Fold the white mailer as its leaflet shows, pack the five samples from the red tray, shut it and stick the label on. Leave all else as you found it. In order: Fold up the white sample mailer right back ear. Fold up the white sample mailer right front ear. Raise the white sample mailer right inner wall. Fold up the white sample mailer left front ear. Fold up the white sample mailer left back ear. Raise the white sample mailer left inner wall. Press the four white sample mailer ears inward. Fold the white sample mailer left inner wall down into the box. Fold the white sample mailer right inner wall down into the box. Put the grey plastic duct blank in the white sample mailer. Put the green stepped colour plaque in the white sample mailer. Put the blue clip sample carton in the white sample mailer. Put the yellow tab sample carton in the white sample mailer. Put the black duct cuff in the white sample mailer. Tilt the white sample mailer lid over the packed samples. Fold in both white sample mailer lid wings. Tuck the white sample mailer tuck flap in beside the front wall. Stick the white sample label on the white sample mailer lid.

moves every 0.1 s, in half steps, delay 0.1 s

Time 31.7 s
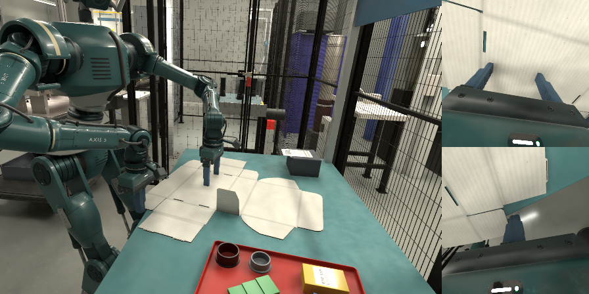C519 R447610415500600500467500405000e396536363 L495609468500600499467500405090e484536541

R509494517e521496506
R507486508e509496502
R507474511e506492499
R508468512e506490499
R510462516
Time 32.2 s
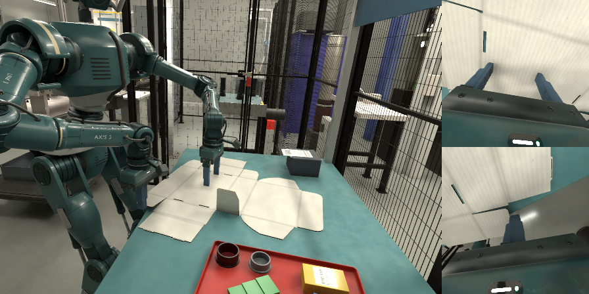C519 R448606417500600499467499405000e399534363 L495609468500600499467500405090e484536541

R511460522
R513464526
R513470526
R511484519
R508494512
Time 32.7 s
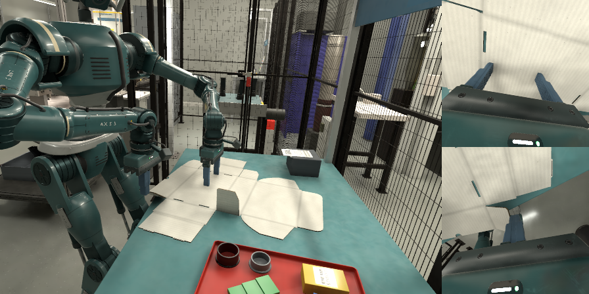C519 R449597421500600499468499405000e402532364 L495609468500600499467500405090e484536541

hold
hold
hold
R498512483
R493526464
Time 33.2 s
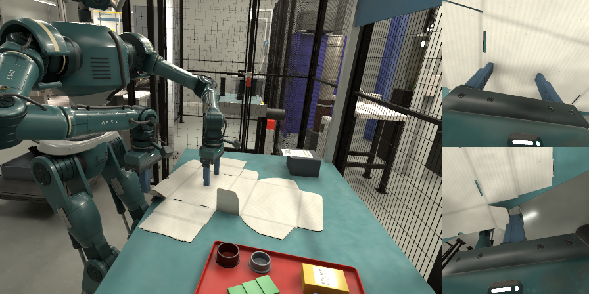C519 R449597421500600500468500405000e401532363 L495609468500600499467500405090e484536541

R493552461
R494568475
R501550498
R506516515
R510480523
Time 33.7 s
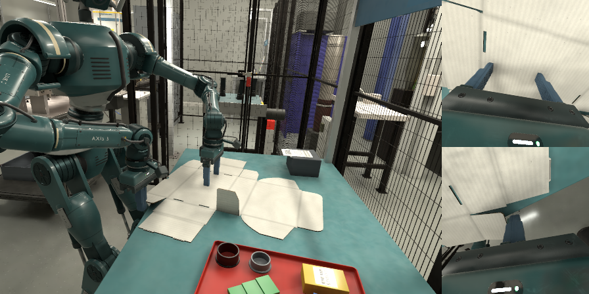C519 R448608417500600500468500405000e397535363 L495609468500600499467500405090e484536541

R511460524
R515452535
R518454545e542492515
R522464559e554498525
R526476567
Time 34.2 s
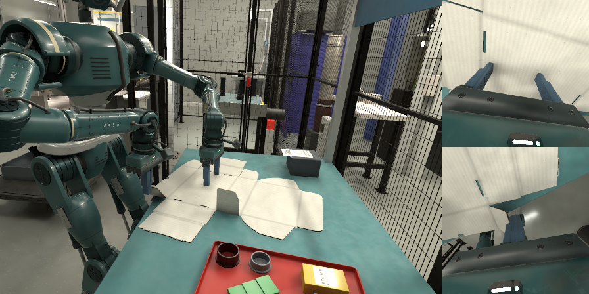C519 R451598424500600500468500405000e403534365 L495609468500600499467500405090e484536541

R527490575
R529506576
R527530572
R523550561
R516560544
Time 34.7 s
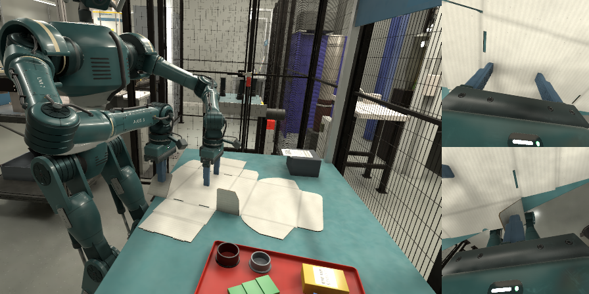C519 R457599443500600500467500405000e418538376 L495609468500600499467500405090e484536541

R510556526
R505536509
R503506500
R502466497e507478491
R501422493
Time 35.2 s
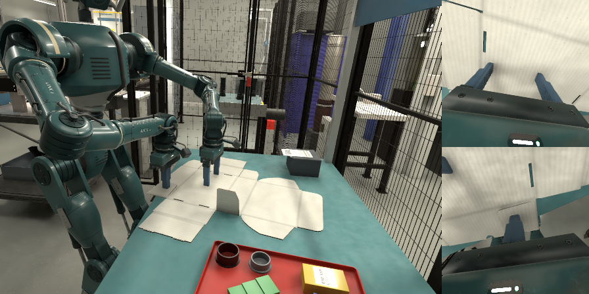C519 R459605448500600500467500405000e422542382 L495609468500600499467500405090e484536541

R501400483
R502408471
R508442442
R510470413
R512490392
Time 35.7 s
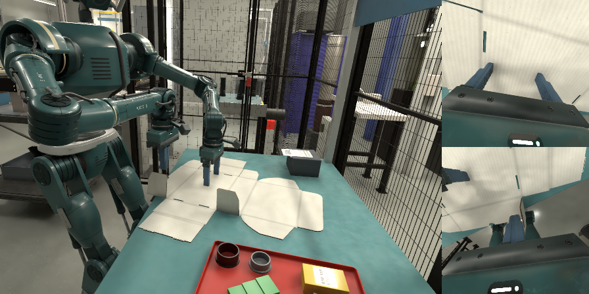C519 R459586437501600500467500405000e418532373 L495609468500600499467500405090e484536541

R513500388
R515508387e438474456
R519516390
R522528392
R524538396
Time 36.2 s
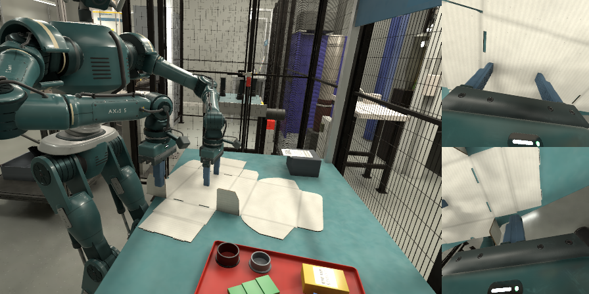C519 R462587411500600500467500405000e405527363 L495609468500600499467500405090e484536541

R526544396
R524548402
R520562427
R512576453
R506574479
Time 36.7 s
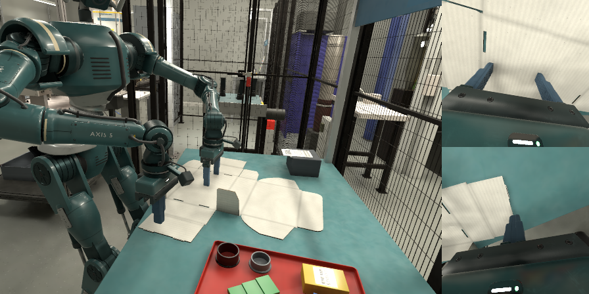C519 R467600388500600501467500405000e398529361 L495609468500600499467500405090e484536541

R504560495e507516508
R508534516
R511510524
R509500520
R506492512
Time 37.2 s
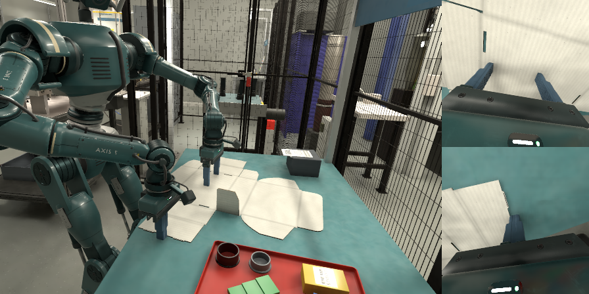C519 R468610388500600499467499406000e400533363 L495609468500600499467500405090e484536541

R506478515
R506468518
R508464522
R509462527
R511462534
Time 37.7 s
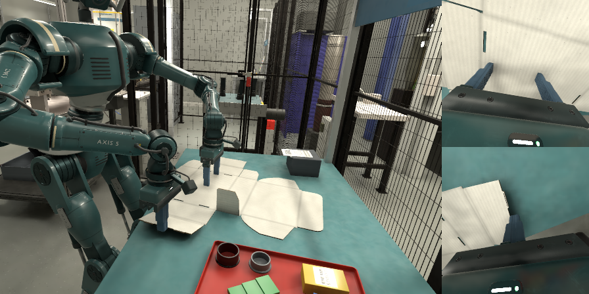C519 R469602390500600498467498406000e401530363 L495609468500600499467500405090e484536541

R515464540
R515472542
R515482542
R512494533
R508502522
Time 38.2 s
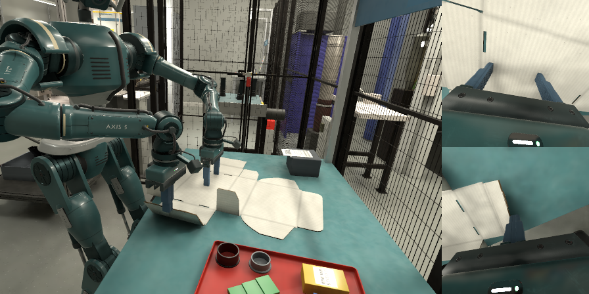C519 R471594397500600499467499405000e404529364 L495609468500600499467500405090e484536541

hold
hold
hold
R491520470
R480540441
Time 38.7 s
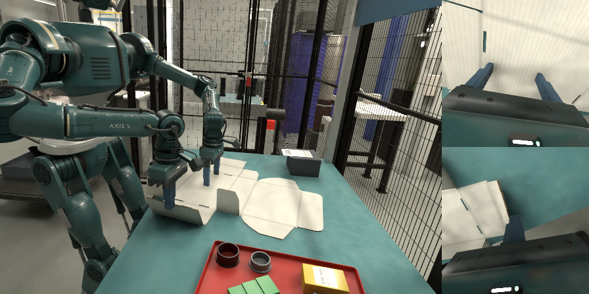C519 R471595396500600500468500405000e403529363 L495609468500600499467499405090e484536541

R480566441
R490576467e489516501
R501556496
R509518515
R510484526
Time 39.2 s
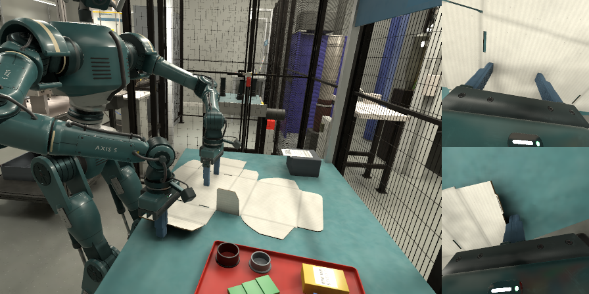C519 R468608390500600500468500405000e401532363 L495609468500600499467500405090e484536541

R512462530
R516456544
R520458552
R522452556
R522446559
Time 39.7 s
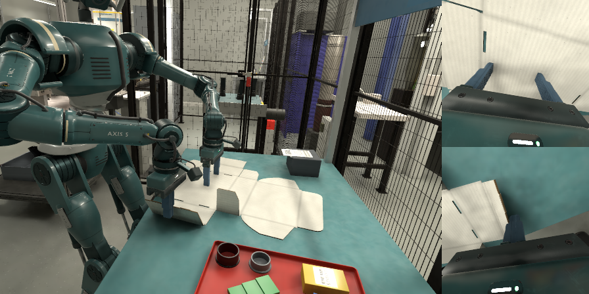C519 R472597400500600500468500405000e406530365 L495609468500600499467500405090e484536541

R528444571
R533448587e559490532
R535466597e568496543
R535486597e567502551
R535512591
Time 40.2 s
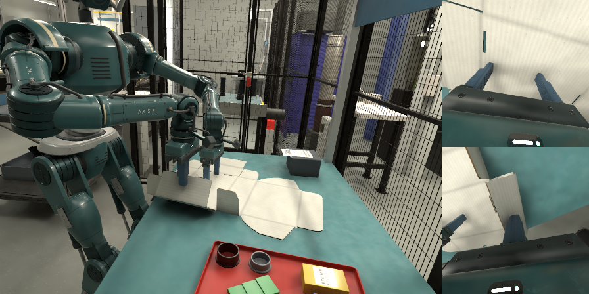C519 R479586421500600500467500405000e420529373 L495609468500600499467500405090e484536541

R531526580
R519526551
R509510520
R502476497
R499446489
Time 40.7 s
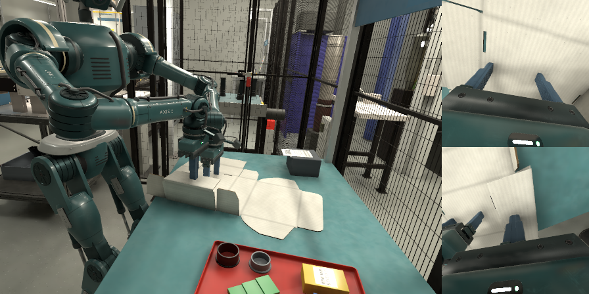C519 R483588432500600500467500405000e428531381 L495609468500600499467500405090e484536541

R497428485
R498434486502498501540 L499518504502500501460
R502466497502484501540 L499488514502500501460
R505506509500470500540 L495456532502500501460e509470537
R505524517500462500540 L492442562500500497460
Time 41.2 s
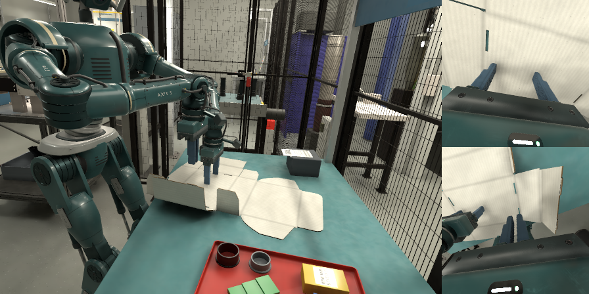C519 R483577431500600500478500403016e427526378 L495605471499600500467500405068e485533544

R502528517500460500540e510500510 L483454592501500498460
R503528515500460500540 L480470609500500500460
R506526515498460499540 L481474610500500500460
R503528515500460500538 L479482603500500500460
R502528517500460500500 L479492588502500501500
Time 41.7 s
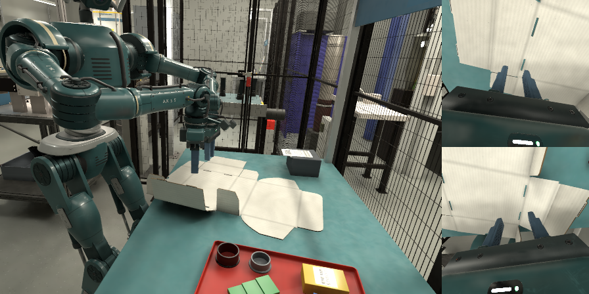C519 R484583434500600500510500401057e429527381 L491597494501600500467500405028e483528565

R503528515500460500500 L477506571
R506526515500462500500 L476516555
R505526517500462500500 L476526543
R503526515500462500500 L475532534e482500526
R503528515500460500500 L476536530
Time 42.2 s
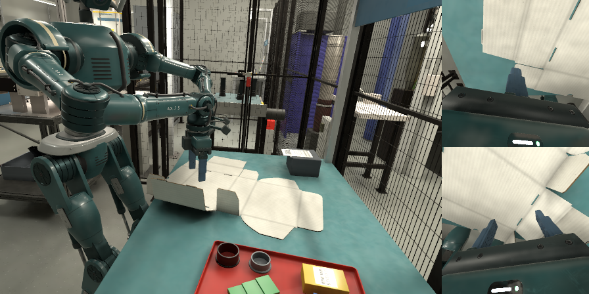C519 R485590439500600500547500412081e432530385 L485601511500600500467500405000e474526583

R503528515501460498500 L479536527
R503528515501460498500 L485540519
R503526515500462500500 L493542509
R505526517500462500500 L498528503
R503526515500460500500
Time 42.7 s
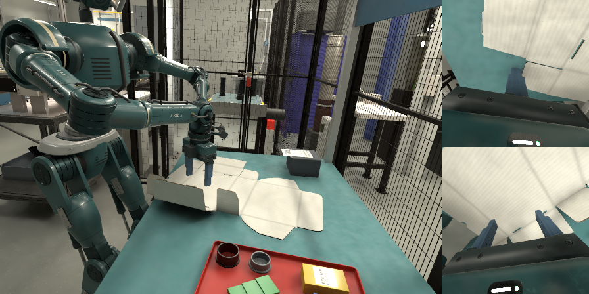C519 R486596443500600500573500431081e433532388 L482610515500600500467500405000e472528585

R503526515500460500500
R504528514500462500500e509502515
R504530514500466500500
R504532514501470498500
R503538510500478500500
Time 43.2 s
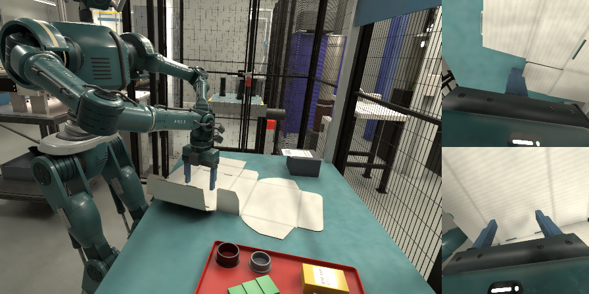C519 R487605447500600500592500462081e436534393 L482610515500600500467500405000e472528585

R502540504500488500500
R502528501
R500514500
hold
R498514499
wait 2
R498520499 L497506488
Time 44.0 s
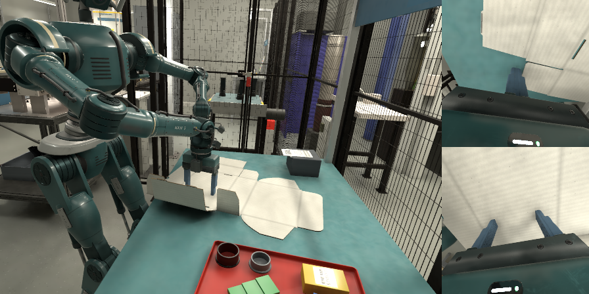C519 R487609447500600500594500467081e436536394 L482610515500600500467500405000e472528585

R498524499 L493506479
L493500477
L495492483
L495478483
L496466482
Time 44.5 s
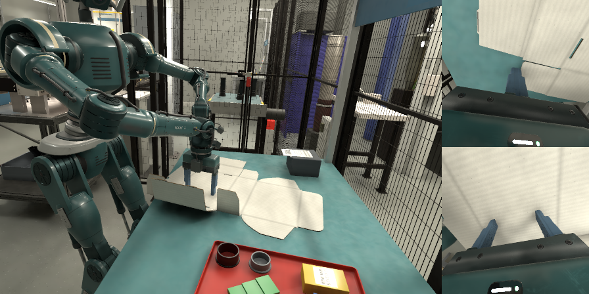C519 R487609447500600500594500467081e436536395 L481609513501600501468502405000e473529583

R497524500502500501500 L496460479
L494460475
L494462469
L495468468
L496480473
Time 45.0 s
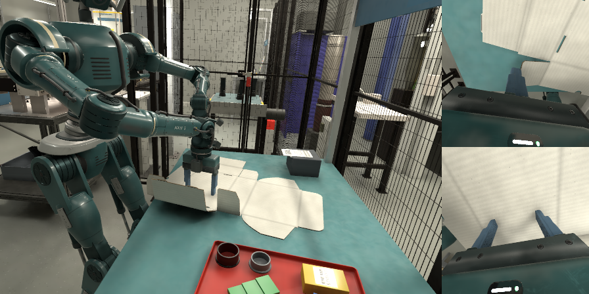C519 R487609447500600500595500467081e436536394 L480600510501600502468502405000e474527582

L498494480e507496491
Le504496498
hold
hold
L508514512
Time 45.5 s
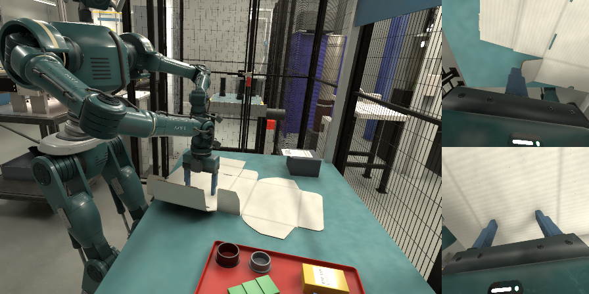C519 R487609447500600500595500467081e436536394 L479597508500600502468502405000e476525581

L515528532
R497524500 L515552535
L510566523
L502550501
L498516483
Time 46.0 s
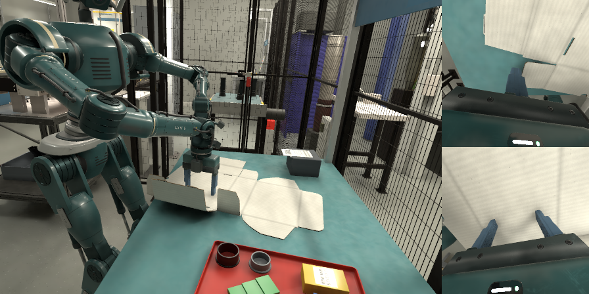C519 R487609447500600500595500467081e436536394 L481606514500600500467500405000e472528585

L494480475
L494458475
L490452464
L487454452e525488469
L484464439
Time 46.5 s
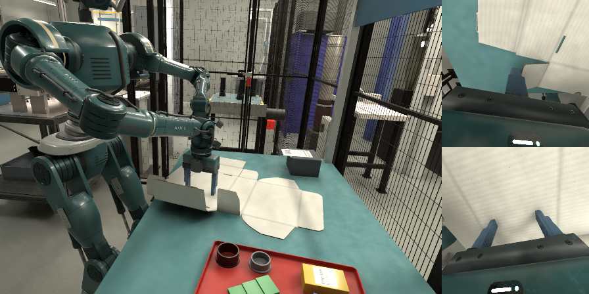C519 R487609447500600500595500467081e436536394 L480601509500600501468501405000e475528582

L480474428
L477492423
L477506420
L477530426
L481550434
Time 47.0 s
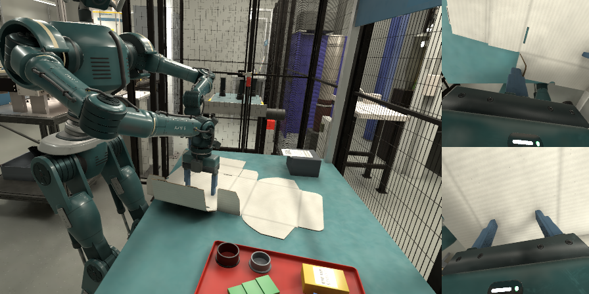C519 R487609447500600500595500467081e436536394 L474596492500600501467501405000e482530566

L486560456e503532451
L494556475
L500534490
L501508496
L503466500
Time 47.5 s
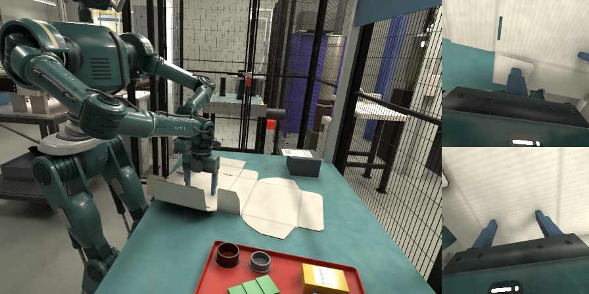C519 R487609447500600500595500467081e436536394 L470607482500600501467501405000e482537554

L505424504
L513402510
L520408516e512446527
L544440532
L567468548
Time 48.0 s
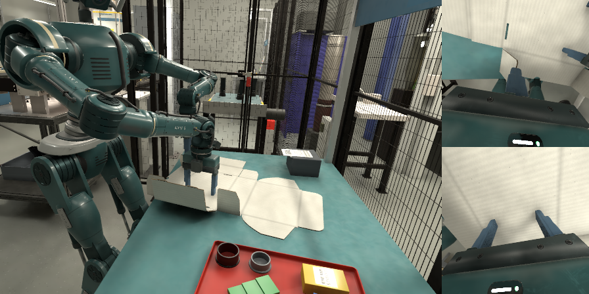C519 R487609447500600500595500467081e436536394 L472590484500600500467500406000e485529558

L582490560
L591498562
L595506555
L598510544
L601518524
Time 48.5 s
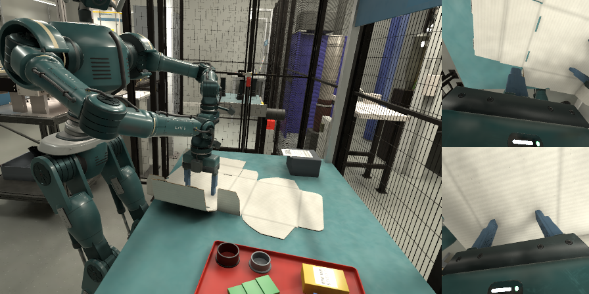C519 R487609447500600500595500468081e436536394 L495586498500600500467500406000e481523572

L603528508
L605534496e518508455
L607536491e519506447
L604536488
L596542489
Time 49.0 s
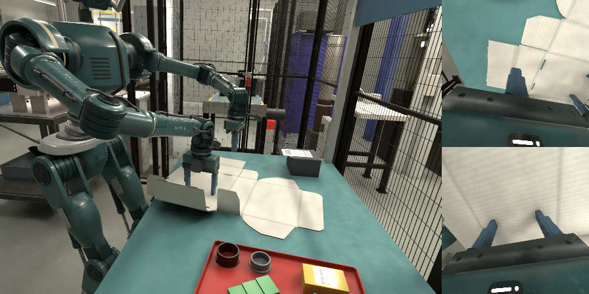C519 R487609447500600500595500468081e436536394 L519592499500600500467500405000e484524564

L570558492500500500500
L543574494
L518572496
L507558495
L498534486
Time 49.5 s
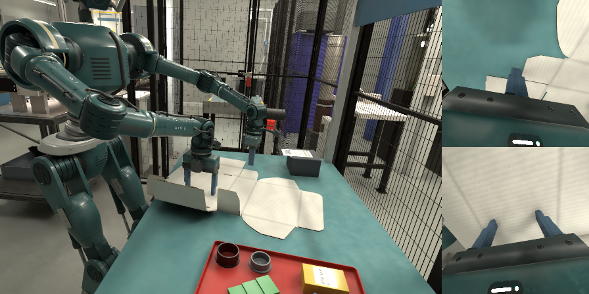C519 R487609447500600500595500468081e436536394 L535608497500600500467500405000e485532549

L494512475
L494502475
L496494482
L497482488
L497470485
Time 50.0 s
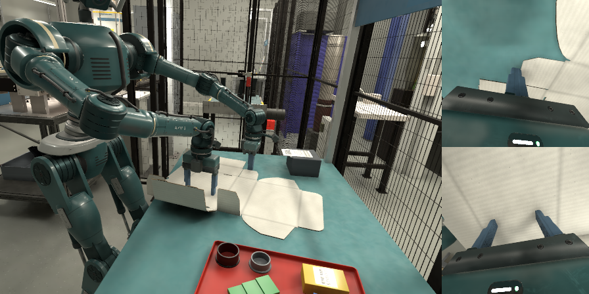C519 R487609447500600500595500467081e436536394 L534609494500600501468501405000e485533547

L496462479e506478502
L494460475e508474499
L491464470e508482493
L491472470
L493484474
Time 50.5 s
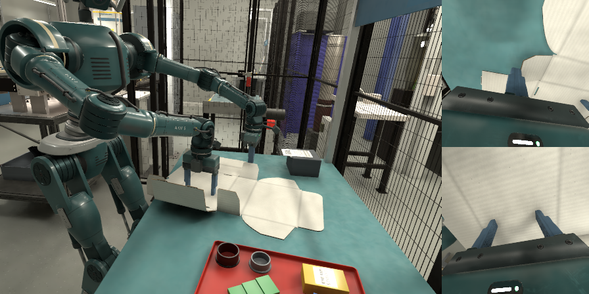C519 R487609447500600500595500467081e436536394 L533599492501600501468501405000e487528548

L495496481
hold
hold
hold
L506516512
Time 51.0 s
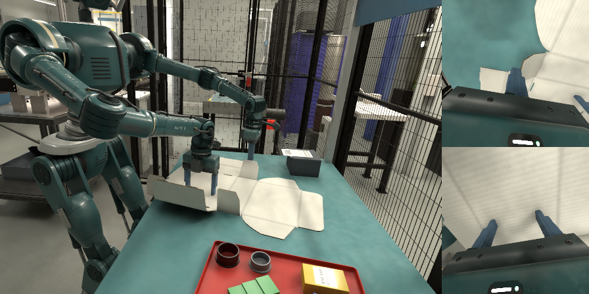C519 R487609447500600500595500467081e436536394 L532596490501600501468501405000e487526547

L511530534
L513556538
R497524500 L509568525
L502552501
L498516483
